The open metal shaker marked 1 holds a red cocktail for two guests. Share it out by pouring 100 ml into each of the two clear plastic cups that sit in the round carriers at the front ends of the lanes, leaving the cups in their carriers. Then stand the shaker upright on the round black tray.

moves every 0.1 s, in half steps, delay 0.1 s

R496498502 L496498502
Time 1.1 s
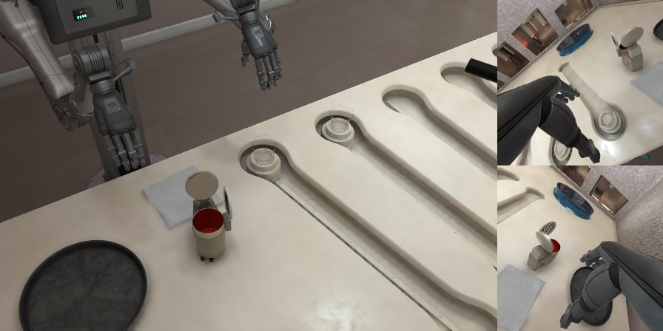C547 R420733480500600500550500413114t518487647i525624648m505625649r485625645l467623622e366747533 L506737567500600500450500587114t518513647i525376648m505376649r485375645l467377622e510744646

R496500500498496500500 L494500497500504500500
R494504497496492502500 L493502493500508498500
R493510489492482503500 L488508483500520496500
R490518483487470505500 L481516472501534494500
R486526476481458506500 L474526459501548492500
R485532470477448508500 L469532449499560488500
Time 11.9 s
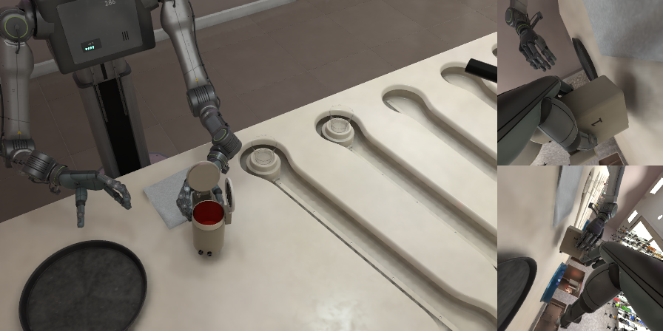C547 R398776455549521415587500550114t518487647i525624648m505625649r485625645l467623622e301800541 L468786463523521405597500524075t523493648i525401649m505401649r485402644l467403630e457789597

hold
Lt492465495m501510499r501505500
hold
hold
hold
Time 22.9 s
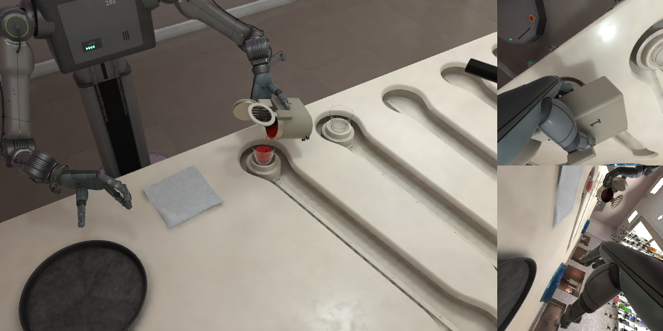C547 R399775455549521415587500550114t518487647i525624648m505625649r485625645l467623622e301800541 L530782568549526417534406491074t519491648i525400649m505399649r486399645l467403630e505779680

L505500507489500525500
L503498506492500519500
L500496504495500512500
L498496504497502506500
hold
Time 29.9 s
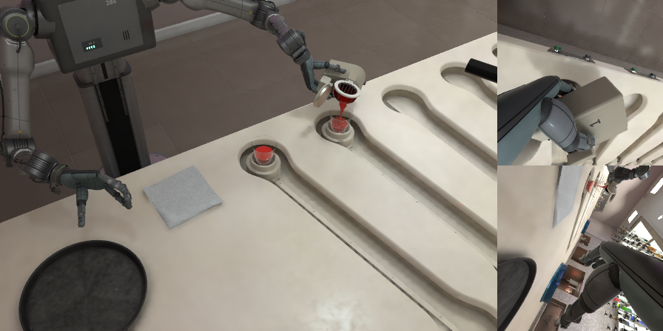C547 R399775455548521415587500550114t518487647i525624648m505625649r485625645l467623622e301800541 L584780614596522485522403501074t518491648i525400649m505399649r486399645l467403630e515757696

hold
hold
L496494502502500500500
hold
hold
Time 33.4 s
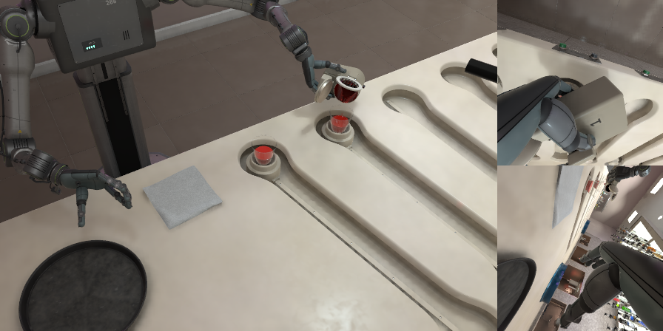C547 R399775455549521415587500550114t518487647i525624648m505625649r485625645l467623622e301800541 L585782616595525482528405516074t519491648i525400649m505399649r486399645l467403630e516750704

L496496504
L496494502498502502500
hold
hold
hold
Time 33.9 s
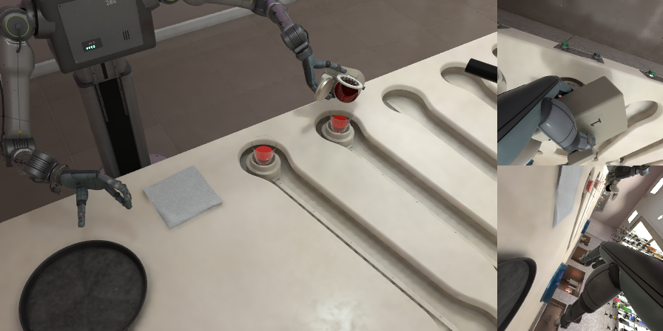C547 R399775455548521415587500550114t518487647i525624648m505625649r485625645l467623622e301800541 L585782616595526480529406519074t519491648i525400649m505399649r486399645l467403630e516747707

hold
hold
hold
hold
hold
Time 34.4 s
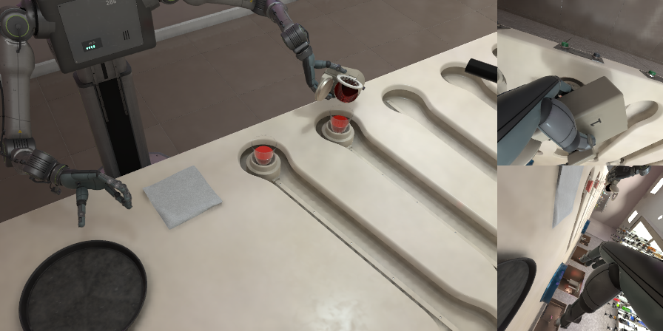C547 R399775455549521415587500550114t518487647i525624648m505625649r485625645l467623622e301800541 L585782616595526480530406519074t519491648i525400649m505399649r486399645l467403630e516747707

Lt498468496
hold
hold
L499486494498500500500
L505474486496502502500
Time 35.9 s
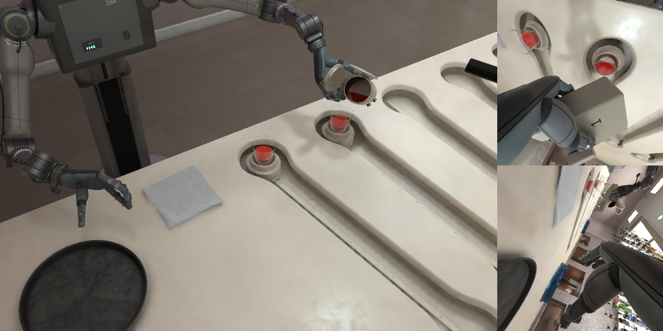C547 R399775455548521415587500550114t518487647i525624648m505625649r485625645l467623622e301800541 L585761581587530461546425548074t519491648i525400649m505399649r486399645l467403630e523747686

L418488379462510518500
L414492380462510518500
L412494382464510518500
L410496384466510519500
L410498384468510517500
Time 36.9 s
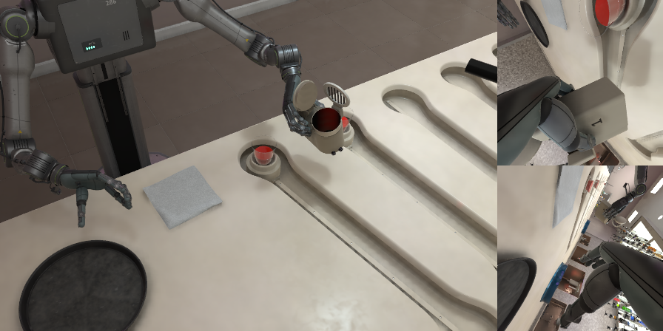C547 R399775455548521415587500550114t518487647i525624648m505625649r485625645l467623622e301800541 L553762534575527440566464566074t519492648i526400649m505399649r486400645l467403630e512772655

L405506388478510514500
L405508388481510512500
L405508388483510512500
L403512389485510510500
L403514389487510509500
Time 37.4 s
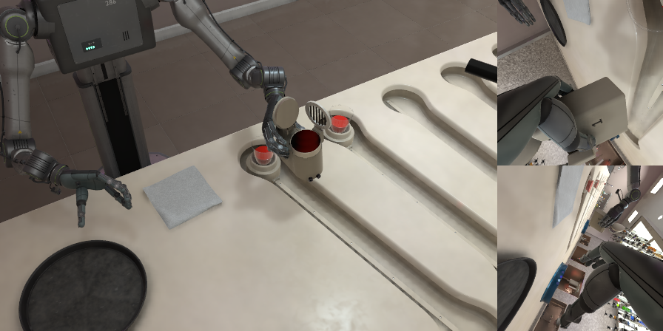C547 R399775455548521415587500549114t518487647i525624648m505625649r485625645l467623622e301800541 L535765511569524431573480566074t519492648i526401649m505400649r486400645l467403630e498783635

L403516391489510509500
L403518391491510507500
L403520393491512507500
L403522393493512505500
L402522395493512505500
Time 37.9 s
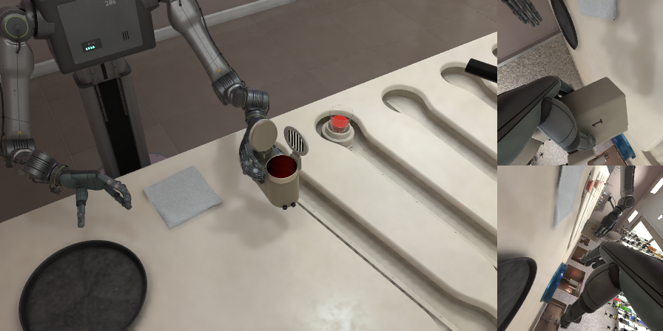C547 R399776455548521415587500549114t518487647i525624648m505625649r485625645l467623622e301800541 L514770486562523425578490561074t519492648i526401650m505400649r486400645l467403630e478788612

L402522395493510505500
L402524395495510506500
L402526395495510506500
L404528396495512506500
L404530398495512506500
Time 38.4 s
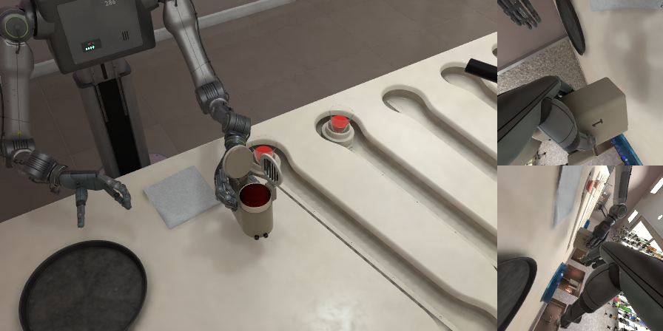C547 R398776455548521415587500549114t518487647i525624648m505625649r485625645l467623622e301800541 L497775466556522420582494557074t519492648i526401650m505400649r486400645l467403630e466786600

L406534398496510504500
L410540402496510504500
L415546411496510504500t496466496m500511498
L436554435
L458560459498504504500
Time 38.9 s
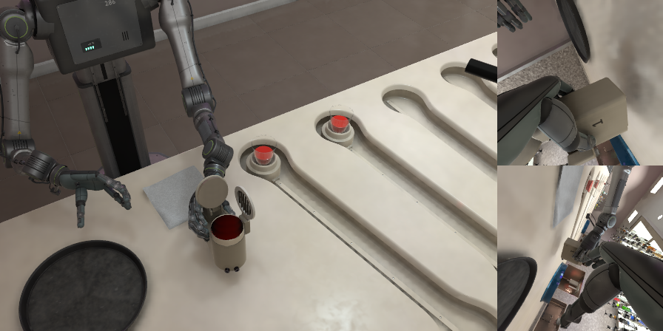C547 R398776455548521415587500549114t518487647i525624648m505625649r485625645l467623622e301800541 L478784445550521416586499551074t519492648i526401650m505400649r486400645l467403630e455779585

L482556484
L494546497
L502530504
L501516506
L499508506
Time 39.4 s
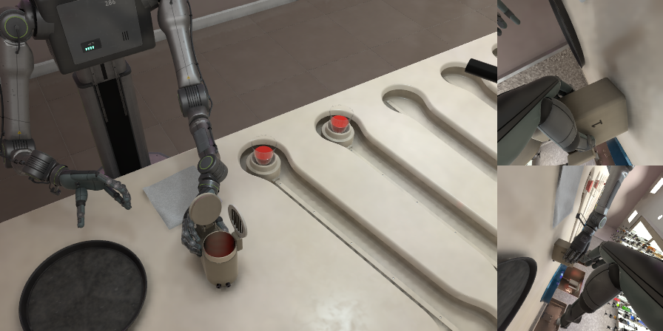C547 R398776455549521415587500550114t518487647i525624648m505625649r485625645l467623622e301800541 L475794441549521415587500550074t518493648i526402650m505400649r486400645l467403630e452775581

hold
hold
Lt500466496i499519498
hold
hold
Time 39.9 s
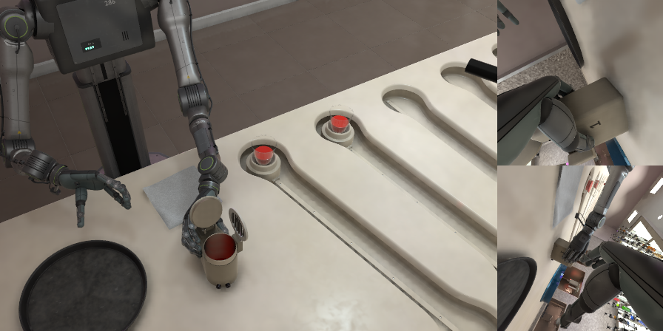C547 R398775455549521415587500550114t518487647i525624648m505625649r485625645l467623622e301800541 L475795441549521415587500550074t517493648i526402650m505400649r486400645l467403630e452774581

Lt500483499i499509499m500506499r500503500
Lt501500500i501500500m501500500r501500500
L499496508t500501500i500499500m500499500r500499500l500499500
Lr500499500
L499494508t499500500i500499500m500499500r500499500l500498500
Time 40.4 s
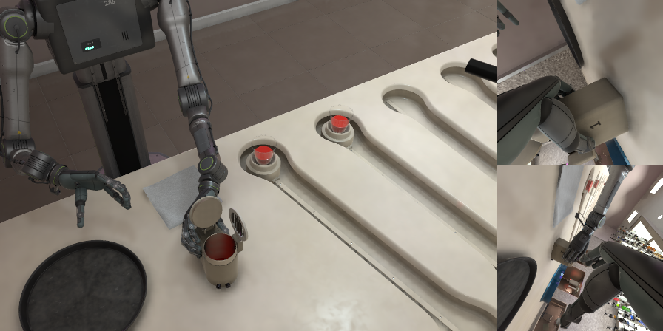C547 R398776455549521415587500550114t518487647i525624648m505625649r485625645l467623622e301800541 L474795441549521415587500550078t517495648i526400649m505399649r486399645l467403630e452774581

L499492508t500501500i500499500m500499500r500498500l500498500
L497490512t500504500i500495500m500495500r500495500l500494500
L494486519t501506500i500490500m500491500r499491500l501492500
L487480533t501509500i500488500m500489500r499489500l501489498
R502498502 L479470550t501510500i500488500m500489500r499489500l501489496
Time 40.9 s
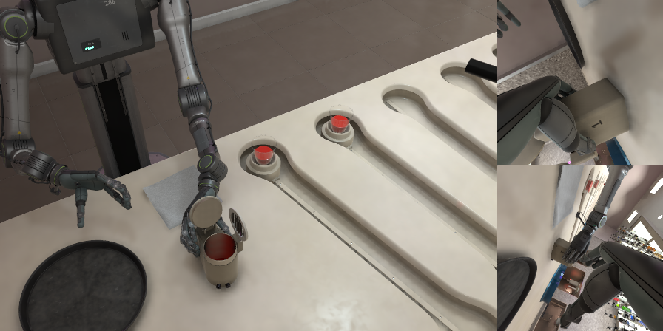C547 R398776455549521415587500550114t518487647i525624648m505625649r485625645l467623622e301800541 L474794443549521415587500550090t517500648i526392650m505391649r486391645l467394630e451776582

R510498499 L475458570t501510500i499490500m499489500r500489500l500490495
R523500496500502498500 L473448586t501508499m499489500r500489500
R551504491 L485442603i500494499l499493497
R582510486500504496500 L504438615l499493497
R616512486500506496500 L538450619498496502500l499492496
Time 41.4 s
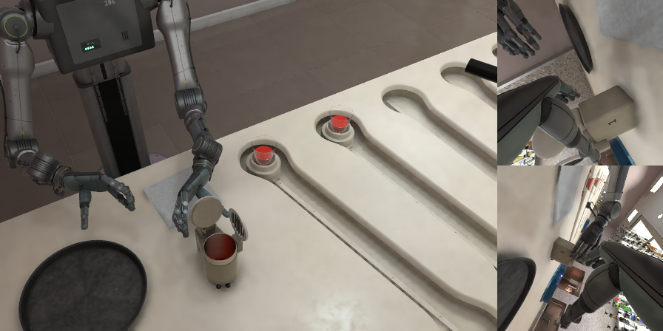C547 R403776454548521415587499549114t518487647i525624648m505625649r485625645l467623622e304801541 L469785457549521415587500550114t518513647i525378649m504376650r485375645l468384626e446788592

R642516491 L572466616498494502500l499495497
R656514504 L595480614496494502500
R661512517 L603486615
R660508531500498502500 L598486621
R653504540500496502500 L591484626498498500500
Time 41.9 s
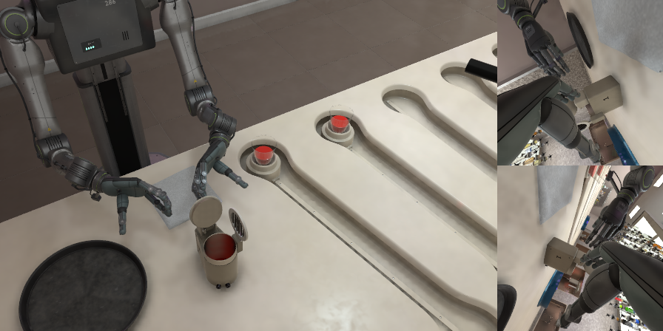C547 R431780452546520414588498547114t518487647i525624648m505625649r485625645l467623622e331800543 L485780480551520416585502552114t518513647i525378649m504375650r485375645l468381624e453798609

R636502544500496504500 L581482631500500500500
R616500542500496504500 L571480632500502498500
R587498535500496502500 L553480624502504498500
R560498526500496502500 L539480609502504498500
R532496517 L524484583502504498500
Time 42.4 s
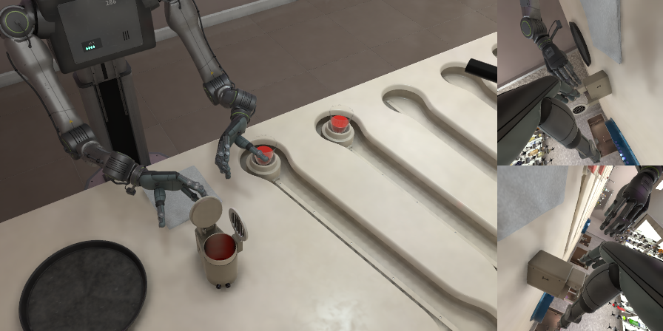C547 R455780459548521415587500549114t518487647i525624648m505625649r485625645l467623622e353795549 L499777505550520416586502551114t518513647i525378649m504375650r485375645l468381624e470801630

L512488558502504498500
L504492535
hold
hold
L498498504
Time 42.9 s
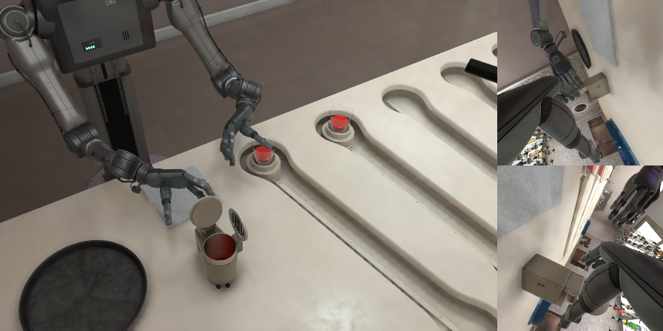C547 R458780461548521415587500549114t518487647i525624648m505625649r485625645l467623622e356794550 L502775515549521415587500550114t518513647i525378649m504375650r485375645l468381624e478800642

hold
hold
hold
hold
hold
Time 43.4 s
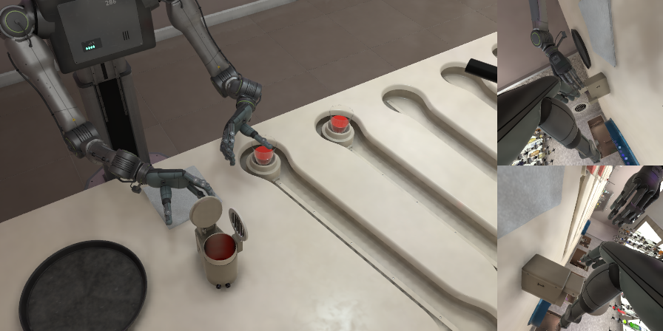C547 R459780461548521415587500550114t518487647i525624648m505625649r485625645l467623622e356794550 L502775515549521415587500550114t518513647i525378649m504375650r485375645l468381624e478800642

R492498499
hold
hold
hold
R496498500
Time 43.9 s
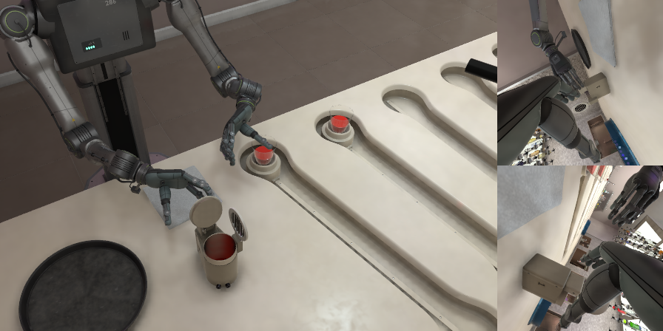C547 R458780461548521415587500550114t518487647i525624648m505625649r485625645l467623622e356794549 L502775515549521415587500550114t518513647i525378649m504375650r485375645l468381624e478800642

hold
hold
R503504494t500503501i500497501m500497500r500497500l500498501
R511512487t500505501i500495501m500495500r500495500l500497502
R527528473500498500500m500495500r500495500
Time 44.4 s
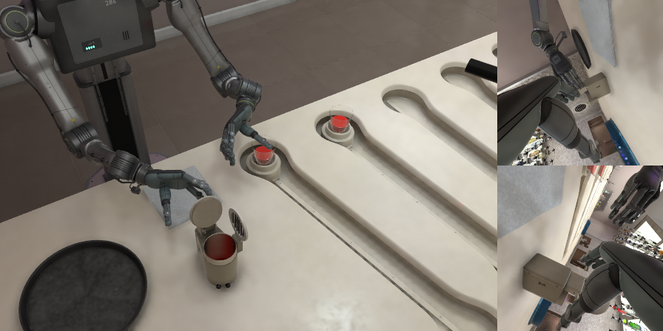C547 R458781460548521415587500550114t518489647i525623649m505623649r485623645l467622623e356794549 L502775515549521415587500550114t518513647i525378649m504375650r485375645l468381624e478800642

R540538460t500505500i500496500m500495500r500495500l500498501
R550548449t500501500i500499500m500499500r500496500l500497502
R552550441500498500500t500509502i500496501m500498501l500498501
R546546440t500501500i500500499m500498500
R540538442t500503500i500499500m500499500
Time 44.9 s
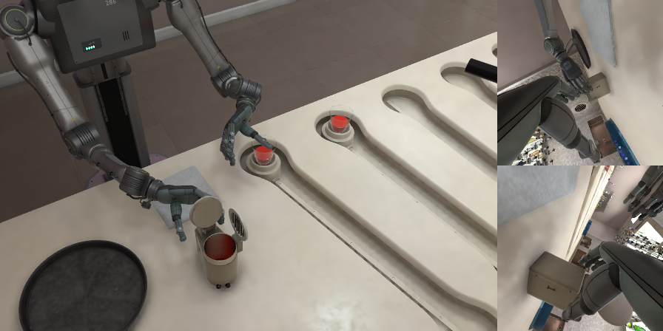C547 R468789451549521416586500551102t518497649i525616650m505618650r485617645l467617626e360788542 L502775515549521415587500550114t518513647i525378649m504375650r485375645l468381624e478800642

R529528451t500513501i500495501m500496500
R520520460t500498499i500499500m500499500l500501500
R513512473t500503500i500497500m500498500l500499500
R508506483t500491499i500503499m500501500l500499500
Rt500495499
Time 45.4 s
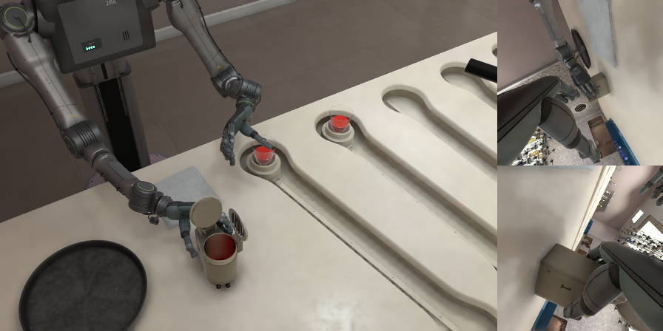C547 R474795442550521416586500551095t518501649i525613650m505615649r485617645l467615627e365777533 L502775515549521415587500550114t518513647i525378649m504375650r485375645l468381624e478801642

hold
hold
hold
hold
Rt500503500i500499500m500499500r500498500l499499500
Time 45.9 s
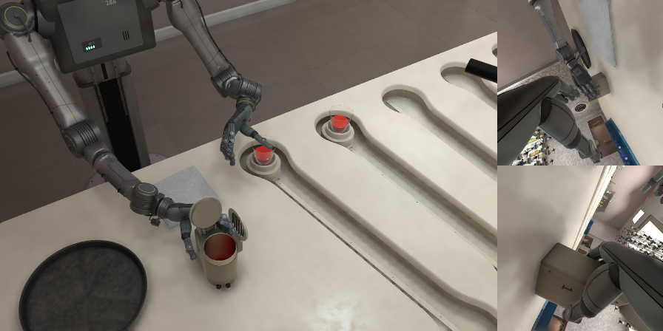C547 R474796441549521416586500551102t518496648i525616649m505616649r485617645l468613627e366775531 L502775515549521415587500550114t518513647i525378649m504375650r485375645l468381624e478800642

Rt500506500i500496500m500496500r500495500
Rt500506500i500496500r500495500l499499500
Rt500506500i500496500m500496500r500495500
Rt500506500i500496500m500496500r500495500
Rt500506500i500496500m500495500r500495500
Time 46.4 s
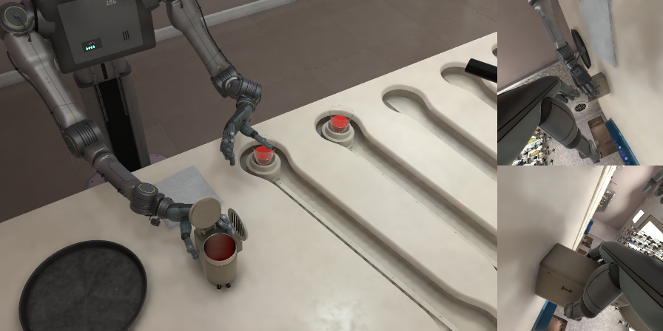C547 R474796441549521416586500551088t518504648i525610649m505610649r485610645l468607630e366775531 L502775515549521415587500550114t518513647i525378649m504375650r485375645l468381624e478800642

Rt500505500i500496500m500495500r500495500
Rt500505500i500496500m500495500r500495500
Rt500505500i500496500m500495500r500495500
Rt500505500i500496500m500495500r500499500
Rt500499500i500496500m500500499
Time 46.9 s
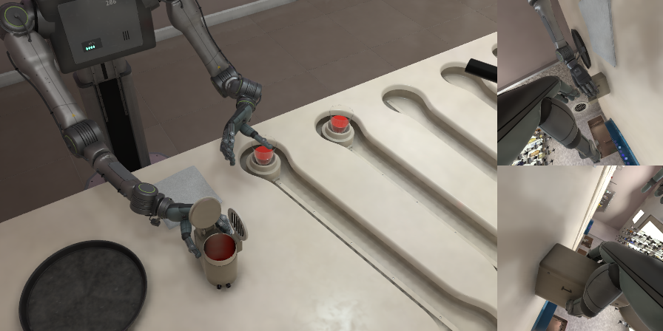C547 R474796441550521416586500551077t518510648i525604649m505605650r485604645l468607630e366775531 L502775515549521415587500550114t518513647i525378649m504375650r485375645l468381624e478800642

Rt500505500i500498500m500499499r500499500l499501500
Rt501519499i500492500m500495499r500497500l499500500
Rt502532496i500485499m500491499r500496500
Rt502535494i500482499m500489499r500495500l500499500
Ri500481499m500488499r500494500l500498501
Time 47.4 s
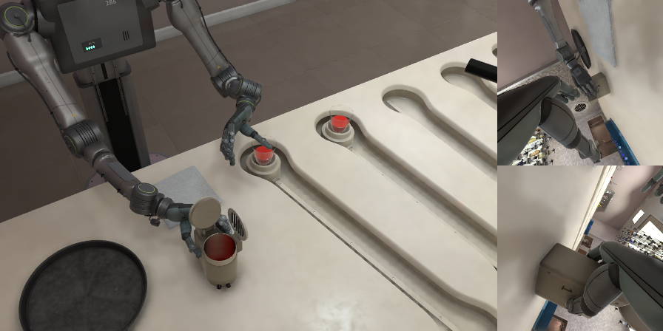C547 R474796441550521416586500551073t518513648i525603649m505605649r485605645l467606630e366775531 L502775515549521415587500550114t518513647i525378649m504375650r485375645l468381624e478800642

Rt502534494
Rm500488499
Ri499481499l501500500
hold
hold
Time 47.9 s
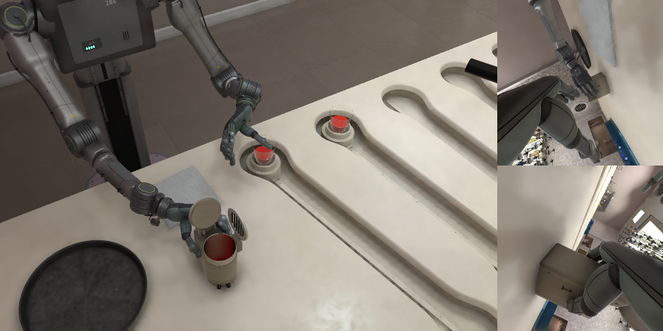C547 R474796441549521416586501551073t518513648i525603649m505604649r485604645l467605630e366775531 L502775515549521415587500550114t518513647i525378649m504375650r485375645l468381624e478800642

R496488502
R496476502
R496458502
R498440504
R498436504t497534494r500495500
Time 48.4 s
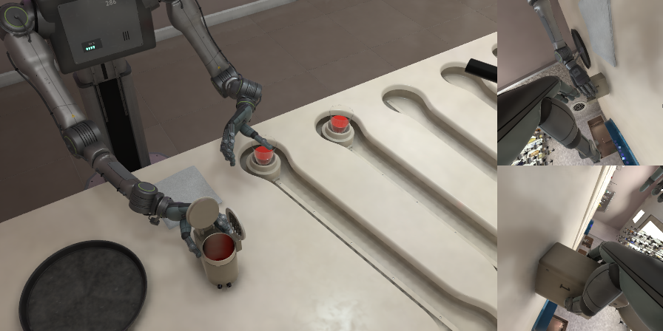C547 R474793441549522416586501551073t522513648i525603649m505604649r485603645l468605630e366775531 L502775514549521415587500550114t518513647i525378649m504375650r485375645l468381624e478801642

R495444506
hold
R496478504t495534494
hold
hold
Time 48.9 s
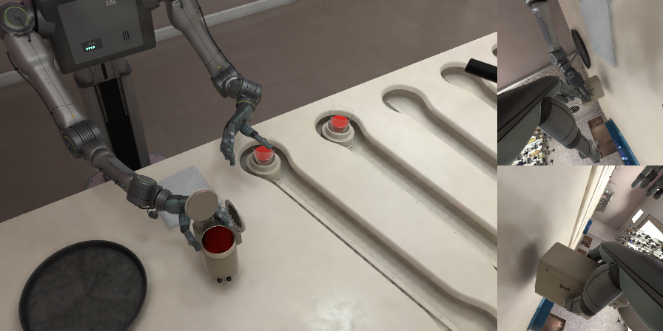C547 R474786441550521416586500551073t521513648i525603649m505604649r485603645l468605630e365775531 L502775515549521415587500550114t518513647i525378649m504375650r485375645l468381624e478801642

hold
hold
Rt495534494i500481499r501495500
hold
R495492506
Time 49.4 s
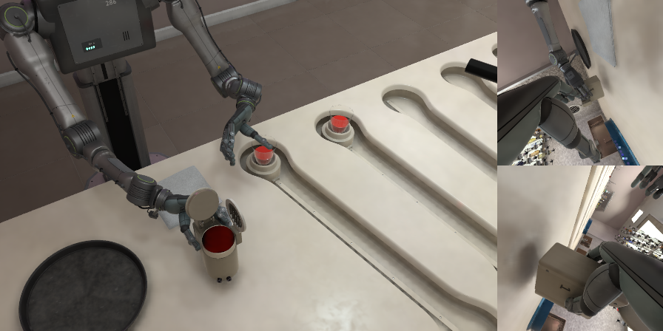C547 R474786441550521416586500551073t520513648i525603649m505604649r486603645l468605630e365775531 L502775515549521415587500550114t518513647i525378649m504375650r485375645l468381624e478801642

hold
Rt495535493
hold
hold
R486490501500502498500
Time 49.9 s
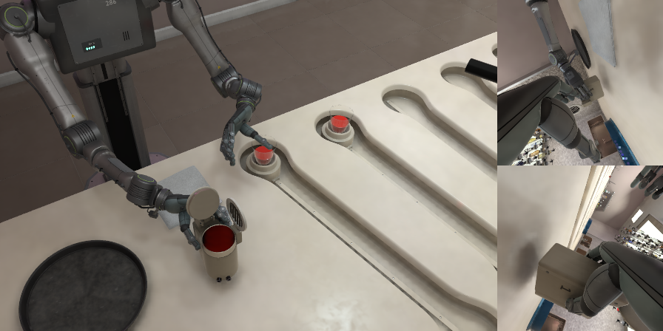C547 R474785441550521416586500551073t519513648i525603649m505604649r486603645l468605630e365775531 L502775515549521415587500550114t518513647i525378649m504375650r485375645l468381624e478801642

R472488497500504500500
R445482490500510500500
R419476484502514502500
R392470475502518504500
R377468469502522504500
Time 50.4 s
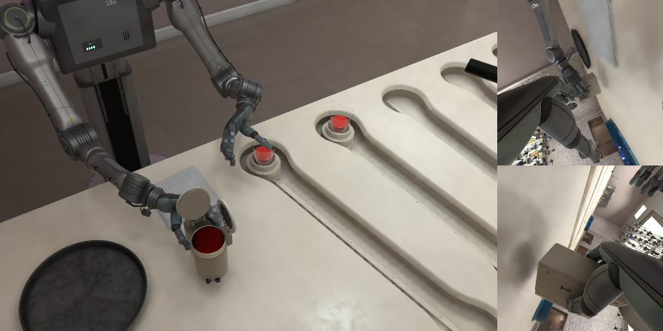C547 R466784439545522413589501546073t519513648i525603649m505604649r486604645l468605630e361779532 L502775515549521415587500550114t518513647i525378649m504375650r485375645l468381624e478801642

R365470464500524502500
R361476461500526502500
R359482459500528500500
R360488457500528500500
R360490457500528500500
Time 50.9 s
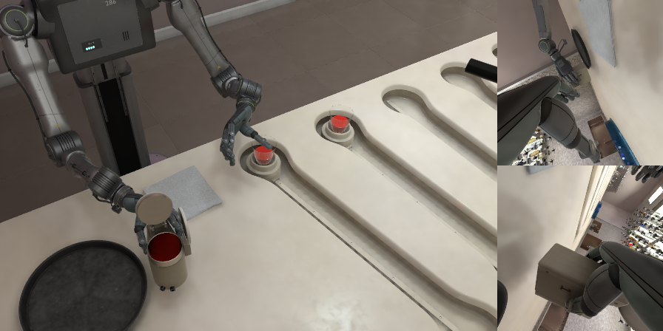C547 R439780431530523408595502531073t519513648i525603649m505604649r486604645l468605630e347787532 L502775515549521415587500550114t518513647i525378649m504375650r485375645l468381624e478800642

R360492457500528500500
R360494455500528500500
R360494455498526500500t495535493m501489499
R362496453498526500500
R362498455498526500500
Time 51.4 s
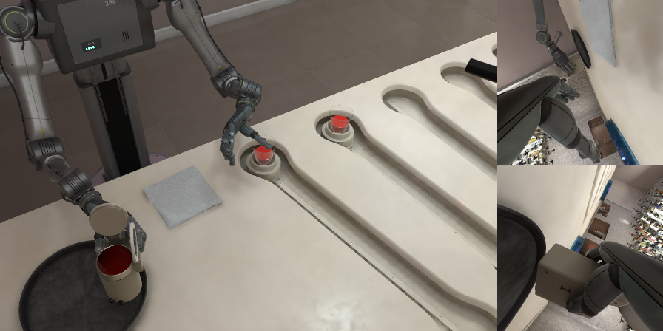C547 R408779421511524403599502512073t518513648i526602649m506604649r486604645l468605630e327792530 L502775515549521415587500550114t518513647i525378649m504375650r485375645l468381624e478800642

R368512456500526500500
R378528459500524500500
R411548471500518500500
R446562482498512500500
R476558496
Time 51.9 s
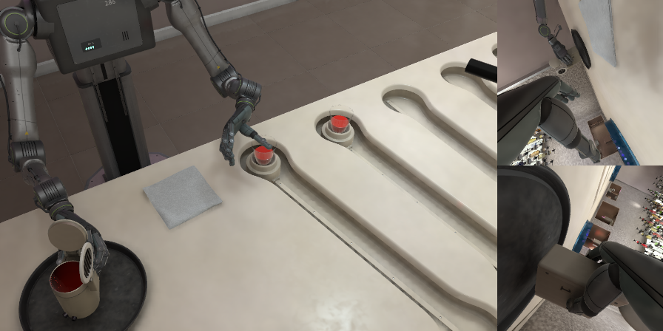C547 R387785413498524403600502499073t518513648i526602649m506604649r486604645l468605630e315793529 L502775515549521415587500550114t518513647i525378649m504375650r485375645l468381624e478800642

R492548501
R498532504
R500518504
hold
Rt497535493l501500500
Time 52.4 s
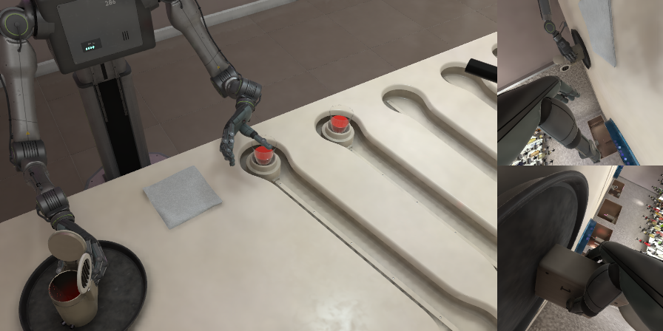C547 R385794413496523403600502497073t518513648i526602649m506604649r486604645l468605630e314795533 L502775514549521415587500550114t518513647i525378649m504375650r485375645l468381624e478800642

R500498504
hold
hold
R500498504t498518498i499491500m500494500r500497500
Rt501500500i501500500m500499500r501500500
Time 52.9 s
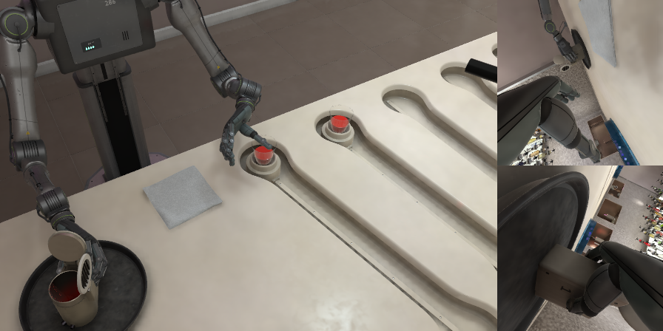C547 R385794413496523403600502497073t518512648i525602649m506604649r486604645l469606630e314795533 L502775515549521415587500550114t518513647i525378649m504375650r485375645l468381624e478800642

R500496504t500499500i500501500m500501500r500501500l500501500
hold
R500496504t499501500i500501500m500502500r500502500l500502499
R499496506t499500500i500502500m500502500r500502500
R499494512t499496500i500505500m500505500r500505500l499506498
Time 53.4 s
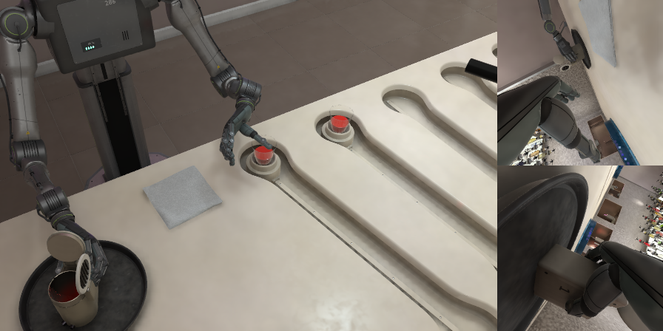C547 R385794413496523403600502497078t518509648i526604649m506605649r486605645l469604630e314795533 L502775515549521415587500550114t518513647i525378649m504375650r485375645l468381624e478800642

R498494520t499490500i500508500m500508500r499508500
R498492538t500488500i500510500m499510500r499510500l498512495
R496490556t500489500i499511500m499511500r499511500l498512495
R494484578t500491500m499511500r500511500l499511495
R492474594t500492499i499505500r500508500
